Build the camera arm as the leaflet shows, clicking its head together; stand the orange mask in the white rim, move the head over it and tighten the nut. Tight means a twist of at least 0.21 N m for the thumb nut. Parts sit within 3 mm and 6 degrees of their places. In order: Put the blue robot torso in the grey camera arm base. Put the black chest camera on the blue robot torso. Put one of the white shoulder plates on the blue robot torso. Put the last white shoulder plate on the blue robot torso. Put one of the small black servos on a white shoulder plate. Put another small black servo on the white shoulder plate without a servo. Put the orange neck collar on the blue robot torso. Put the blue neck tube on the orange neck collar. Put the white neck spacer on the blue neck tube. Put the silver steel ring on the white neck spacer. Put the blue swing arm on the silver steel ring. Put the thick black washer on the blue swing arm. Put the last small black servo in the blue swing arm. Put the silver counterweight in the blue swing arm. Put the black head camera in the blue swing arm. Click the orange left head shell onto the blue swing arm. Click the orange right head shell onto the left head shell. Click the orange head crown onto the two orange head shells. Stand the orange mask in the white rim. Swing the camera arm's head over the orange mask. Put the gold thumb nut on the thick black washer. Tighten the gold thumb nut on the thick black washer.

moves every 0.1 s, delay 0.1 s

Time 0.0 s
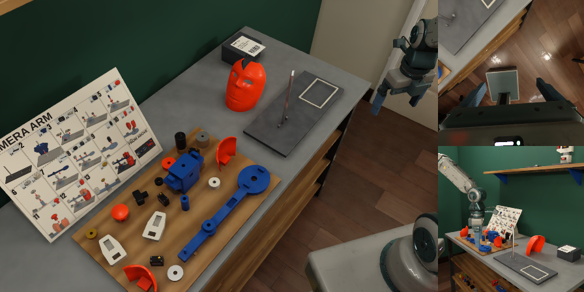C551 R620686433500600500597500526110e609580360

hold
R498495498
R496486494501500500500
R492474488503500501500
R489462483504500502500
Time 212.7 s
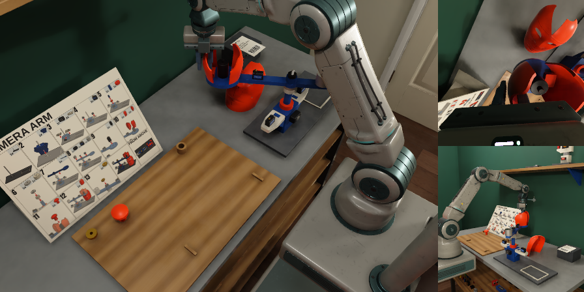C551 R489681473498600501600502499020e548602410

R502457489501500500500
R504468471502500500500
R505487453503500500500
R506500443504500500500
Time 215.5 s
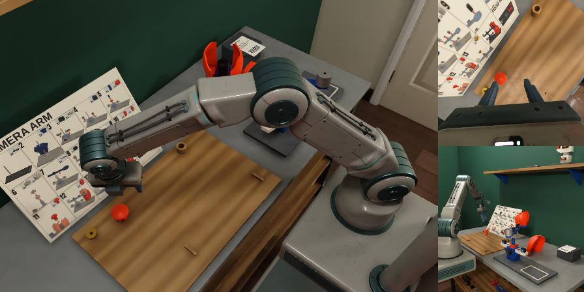C551 R440702379501597526600500499056e523613370

R477539500
R481532500
R486523500
R493512501
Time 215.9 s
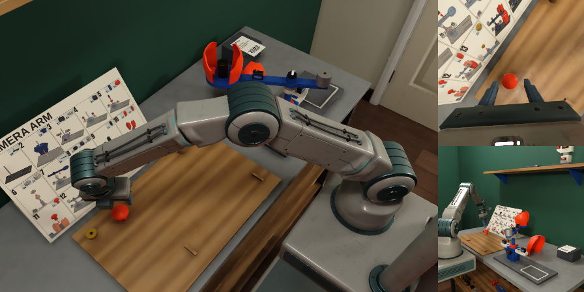C551 R431717379500597526600500499056e513626370

hold
R500500500
hold
hold
R502507499
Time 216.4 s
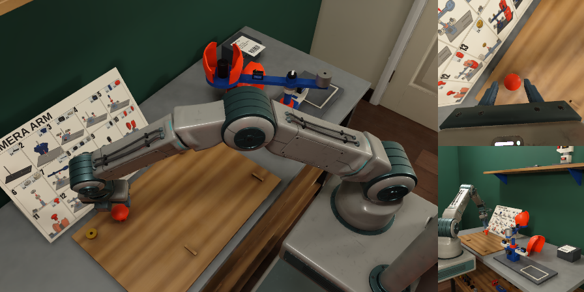C551 R430719379500597526600500500056e511629370

R503514499501499500500
R502521499
R501522499
R501519500
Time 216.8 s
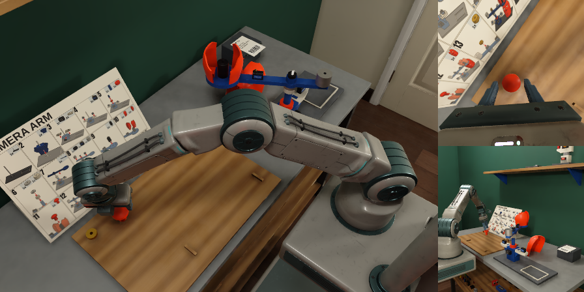C551 R431724378500596526600500500056e511631369

R500513500
R500506500
hold
hold
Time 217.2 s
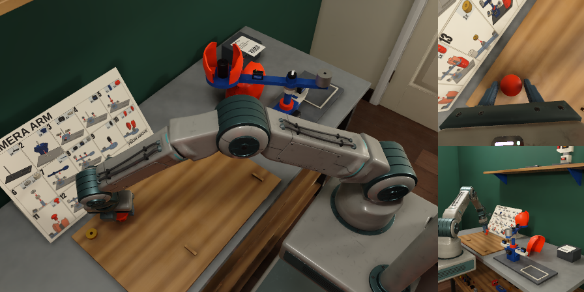C551 R431730378500596526600500500056e509633369

R500499500500501500460
R500500500500501500460
R500500500500500500460
R500500500500499500490
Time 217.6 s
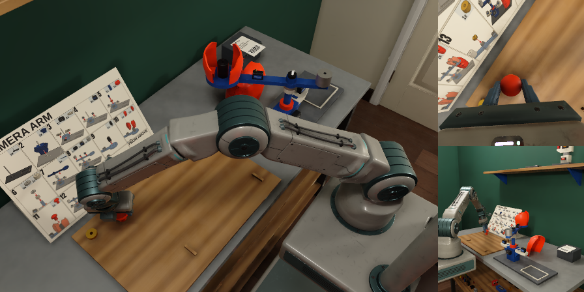C551 R431730378500596526600500500044e509633369

R500499500500500500490
R500493500500500500490
R500486500
R500477500
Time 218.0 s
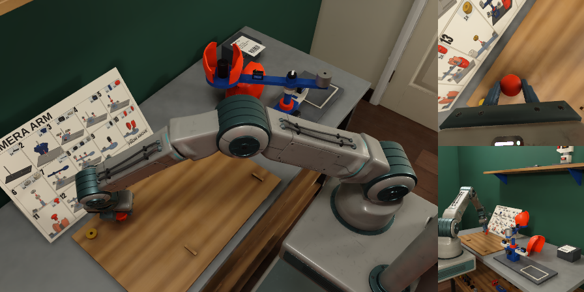C551 R431728378500596526600500500044e509633369

R500473501
R500476501
R500483500
R500491500
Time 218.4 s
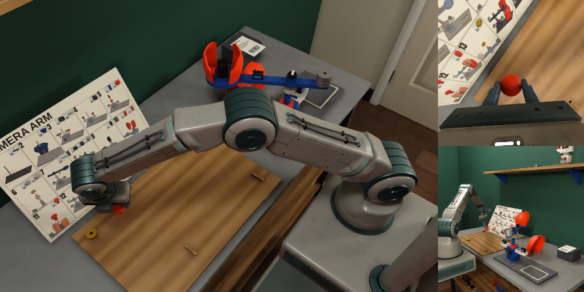C551 R431719378500596526600500500044e512629369

hold
hold
hold
R505495506
R511489514500501500500
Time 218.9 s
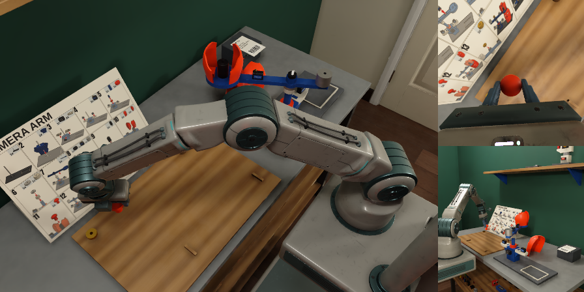C551 R431717378500596526600500500044e512628369

R519481525
R524476533499502500500
R528472537500502500500
R529471539500502500500e526469520
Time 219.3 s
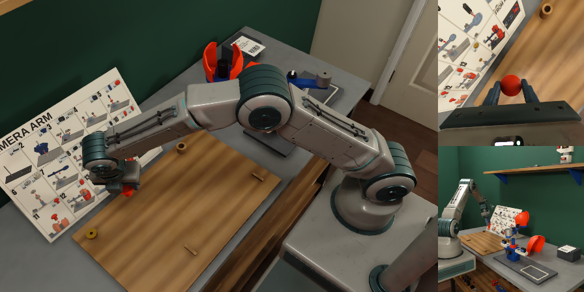C551 R439709389500597526600501498044e518619373

R530471539500502499500e527472520
R529471539
R529471539500502499500
R529471539500502500500
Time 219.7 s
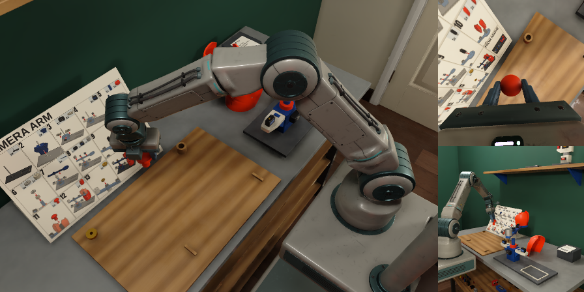C551 R451698404501597526600500496044e529607381

R529471540500502500500
R530471540500502500500
R529471539500502499500
R529471539500502499500
